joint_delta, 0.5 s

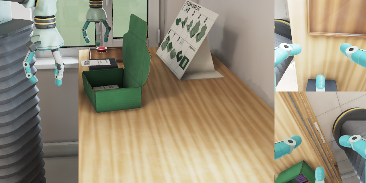R joints 110 48 -111 115 128 -94 -58, 444 -238 951, 0 0 -100, -87 50 0, 74, tips 0 -45 147, 39 23 146, -39 22 147. L joints 81 91 -87 123 -125 102 56, 320 459 891, 0 -1 -100, 56 83 -1, 74, tips 0 47 147, 39 -22 147, -38 -22 146. Torso joints 333. Base. Camera 1042 -1345 1355, -27 90 -34, 96 28 0

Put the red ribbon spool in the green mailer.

R507499500498509495500501t500500500i500500500m499500500 L498599484376533467271502t500500500i501499500m497499500 T495 B500500500
